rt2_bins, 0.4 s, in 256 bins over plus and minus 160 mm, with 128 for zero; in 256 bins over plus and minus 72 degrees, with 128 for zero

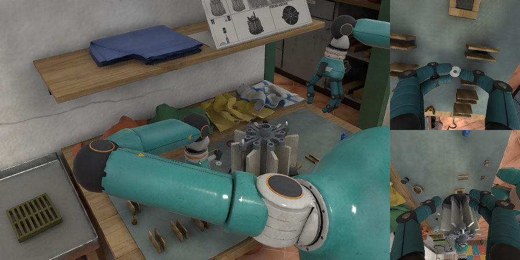R 428 -252 193, 0 26 -97, -100 0 0, 53, tips 0 -36 145, 12 35 146, -12 35 146. L 408 211 52, 0 0 -100, -100 -8 0, 12, tips 0 17 130, 12 -13 131, -12 -12 131. Base. Camera -257 574 753, 74 -41 -53, -51 -86 -6

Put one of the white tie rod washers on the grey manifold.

0 128 128 128 128 128 128 147 128 128 128 128 128 128 128 128 128 128 128 131 128 128 129 255 128 128 128 128 128 128 128 128 128 128 128 128
